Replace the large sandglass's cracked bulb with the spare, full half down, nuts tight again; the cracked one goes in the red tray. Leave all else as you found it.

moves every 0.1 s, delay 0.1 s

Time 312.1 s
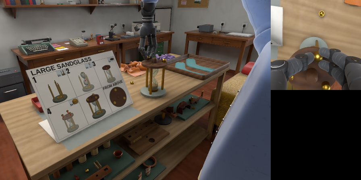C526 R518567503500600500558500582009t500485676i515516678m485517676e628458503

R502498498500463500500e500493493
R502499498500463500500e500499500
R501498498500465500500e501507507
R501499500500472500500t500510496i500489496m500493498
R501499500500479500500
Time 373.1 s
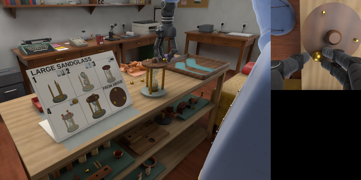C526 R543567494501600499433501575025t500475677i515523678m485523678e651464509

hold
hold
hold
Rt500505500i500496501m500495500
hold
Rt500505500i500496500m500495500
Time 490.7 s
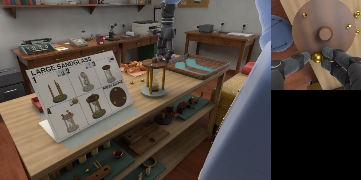C526 R543568494500600500470500595025t500476677i515523678m485523678e651459504

hold
Rt500503499i500498500m500498500
R500498499t500506499i500495500m500496500
Rt500505500
Rt500504500i500495500m500501500
Rt500504500i500495500
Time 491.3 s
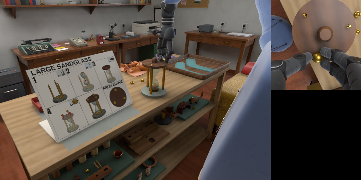C526 R543568494500600500470500595017t500481676i515519678m485521678e651459504

Rt500499500i500495500
Rt500499500i500495500
Ri500494500
Ri500493499
R500499498i500493499
Ri500492499
Rt500504498i500494497m500497499
R500499498500506500500t500510497i500491496m500492498
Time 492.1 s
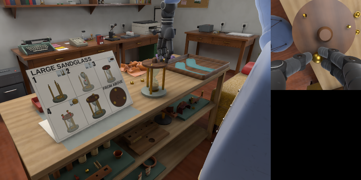C526 R542568494500600500470500595015t500480677i515513680m485523678e651459504

R500499498500514500500t500515494i500487493m500489496
R500498498500524500500
R499498498500533500500m500489497
R499498499500537500500i500489495e499505505
R500498499500538500500i500489496m500488496
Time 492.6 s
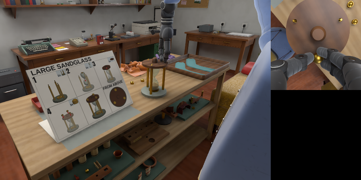C526 R542568494500600499502501600009t500485675i515511678m485522678e651460506

R500498498500538500500
R500498499500538500500e499506505
R499499499500537499500
R499499499500538499500i500493498m500487496
R499499499501538500500e499506505
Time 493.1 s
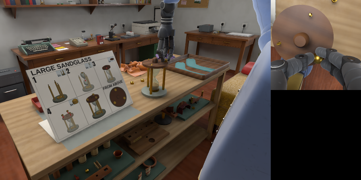C526 R542567494500600499566501575007t500485675i515508677m485522678e650462507

R500499499501538500500t500510496m500485495
R500499498500537500500e500506504
R499500499500538500500
R499499499500538500500
R499499499500538500500e501506505
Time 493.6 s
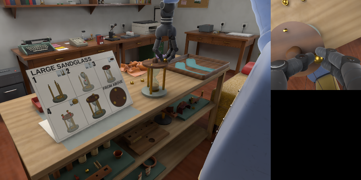C526 R542567495500600500599500516007t500487675i515508678m485523678e650465509

R500500499500538500500
R500500499500538500500m500483494e501505504
R499500499500538500500e502495496
R499500499500538500500e502492493
R499500498500538500500
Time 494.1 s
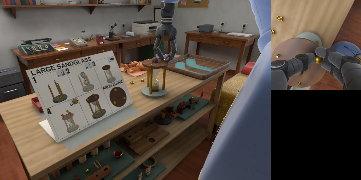C526 R542567496500600500586500449006t500487675i515508678m485523678e650465510

R499501499500537500500e502506505
R500501499500537500500
R500500499500538500500e503507505
R499501499500539500500
R499501499500538500500e502506506
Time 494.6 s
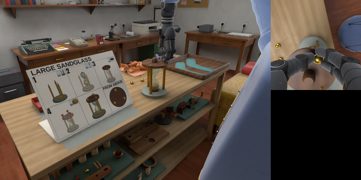C526 R543567495500600500533500406006t500487675i515508678m485523678e651465510

R499501499500538500500
R500501499500538500500e504495496
R500501499500538500500e505492492
R499500498501538501500
R499501498501538501500i500495498e502506504
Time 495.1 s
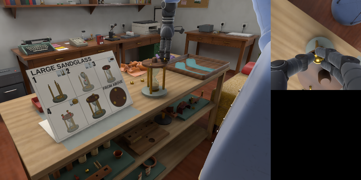C526 R544567495500600500465500406006t500486675i515507677m485522678e651464509

R499501499500538500500
R499501498500538500500e501506505
R499501498500538500500i500497499
R498500497500538501500e502507505
R498500497500538501500
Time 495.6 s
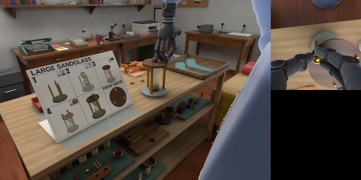C526 R544567495501600500413501451006t500484675i515506677m485520678e652466510

R498501497500538500500t500509497i500502501m500490496e500500500
R498501497500538500500t500506498i500504501m500496498e500491493
R497500497500538500500t500504499i500505502m500499500e501494495
R498500497500538500500
R498501498500537500500i500499499m500500501e500507506
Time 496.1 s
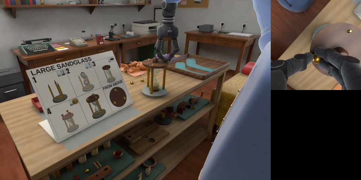C526 R544567494501600500402501518007t500483676i515508678m485517676e651464508

R498501497500537501500m500499500
R498501497500532501500e501506505
R499501498500524500500
R500501498500514500500
hold
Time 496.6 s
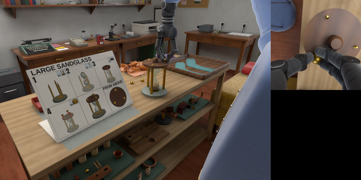C526 R543567494500600500429500570007t500484676i515507677m485519677e651465510

R500501498
hold
Rt500502499
Rt500501500m500499500
Rt500499500i500501500m500501500
Rt500498500i500502500m500502500
Rt500497500i500504500m500503500
Rt500496500i500505500m500504500
Rt500493501i500513501m500507501
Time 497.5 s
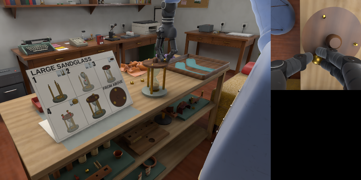C526 R543567494500600500432500573012t500482676i515509677m485522677e651466510

Rt500495500i500512501m500507501
Rm500503501
Rt500499500i500507501m500498500
Ri500506501m500495500
Ri500507502m500495500
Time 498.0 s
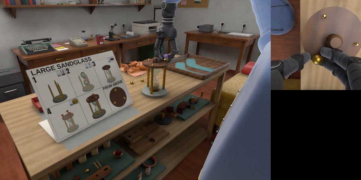C526 R543567493500600500432500573025t500476676i515520677m485527678e651466510

R500498498
R500495498
R499492498
R499491498500491500500
R500493499500480500500e502496496
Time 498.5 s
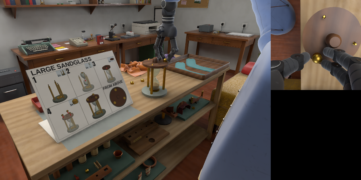C526 R543566493500600500431500573026t500476676i515525679m485523678e651465510

R501495500500468500500
R501497499500458500500i500499500e502496497
R501499500500454500500
R500499500500453500500i500498499e502497497
R500499500500452500500
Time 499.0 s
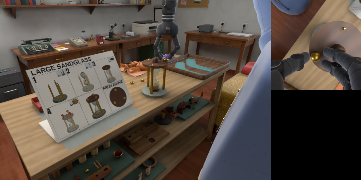C526 R543564494500600500401500512026t500476676i515525679m485523678e652463508

R500498500501452500500e501495495
R500498500501453500500
R499499499500453500500e500495496
R499500500500453500500
R498499500500453500500e500496495
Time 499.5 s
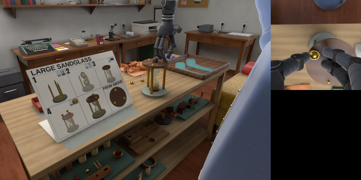C526 R543564494500600500428500431025t500476676i515523678m485523678e652460505

R499498500501452500500
R498498499501452500500e500495495
R498499498500453500500
R498499499500453500500e500494495
R499499499500452500500
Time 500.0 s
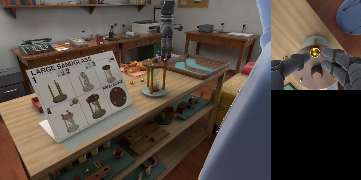C526 R542564495500600500508500400025t500476676i515523678m485523678e651457502

R499497498500452500500e501494494
R499498498500452500500
R499499498500451501500e501494494
R499499497500450501500
R500498497501450500500
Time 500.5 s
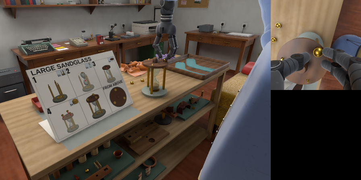C526 R542564495500600499583500445025t500476676i515523678m485523678e651453498

R500498496501450500500e499494492
R500498496500451500500
R500498497500450500500e501493492
R500499498500450500500
R501499497500452500500e502504504
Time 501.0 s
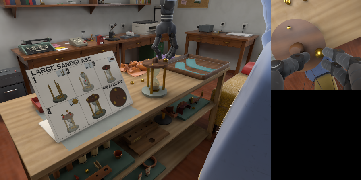C526 R542564494500600500594500534025t500476676i515523678m485523678e650449493

R501499498500454500500
R501499499500453500500
R501498498500452500500
R501498497500451500500
R502499498500451500500e502495495
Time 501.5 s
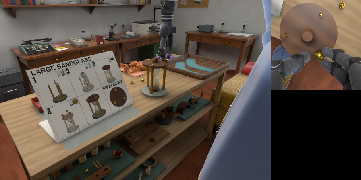C526 R542564494500600500533500594025t500476676i515523678m485523678e651448492

R502499499500455500500e502500501
R501499499500464500500e503512514
R501500499500477500500e503519521
R500503499e501517519
R500504498500498500500e500513515
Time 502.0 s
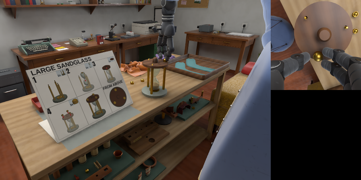C526 R543565494500600500470500595025t500476676i515523678m485523678e652451495

R500505498e499512514
R500504498e499513513
R500503499e499513513
R500502499
hold
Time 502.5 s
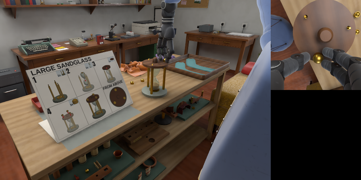C526 R543567494500600500469500595025t500476676i515523678m485523678e651457502

hold
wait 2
R500499499
R501499499
R502500500
R502499500m500498500
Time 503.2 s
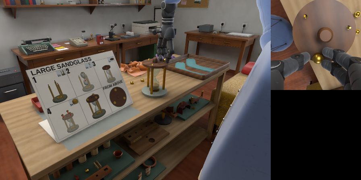C526 R543568494500600500469500595025t500476676i515523678m485524678e651457502

R502499500m500499500
hold
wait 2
Rt500505500i500496500m500495500
hold
Rt500505500i500496500m500495500
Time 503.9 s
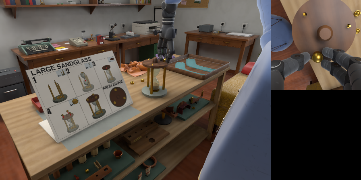C526 R544568494500600500470500595023t500477676i515523678m485522678e652457503

Rt500505500i500496500m500500499
Rt500500501i500496500
Rt500499500i500496501
Rt500511495i500493497m500490497
Rt500520491i500488495m500483495
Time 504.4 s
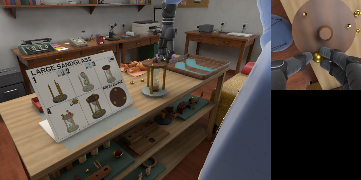C526 R544568494500600500469500595016t500481677i515518678m485521678e652457503

Rt500517493i500490495m500486496
Rt500517493i500490496m500486496
Rt500516493m500487495
R500498499500504500500t500514494i500491496
R499498499500512500500m500488495
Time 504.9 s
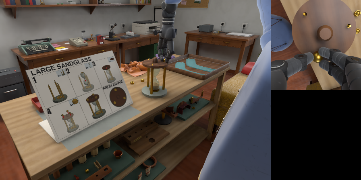C526 R544568494500600500469500595011t500484676i515515677m485518678e652457503

R499498498500521500500i500492497m500488496
R499498498500529500500t500513494i500493497
R499499499500534500500t500514494i500492497m500487495
R499499499500535500500t500516493i500490496m500485494e500506505
R499499499501535500500t500518492i500489496m500484494
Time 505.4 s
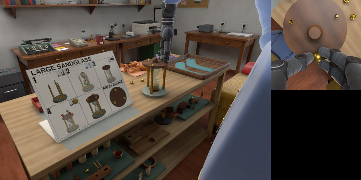C526 R543568495500600499511501599011t500483676i515515677m485518678e652460505

R499499499501535500500t500519491i500488495m500483493
R500499499500535500500e501506505
R500499499500536500500
R500499499500535500500
R500499499500535500500e500506505
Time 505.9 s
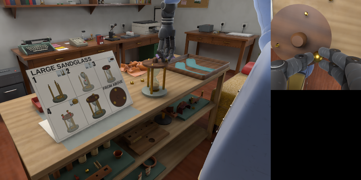C526 R543568495500600500570500572010t500484676i515515677m485518677e651462507

R500499499500535500500
R500499499500536500500
R500499499500536500500m500483493e500505505
R500499499500535500500
R500498498500535499500
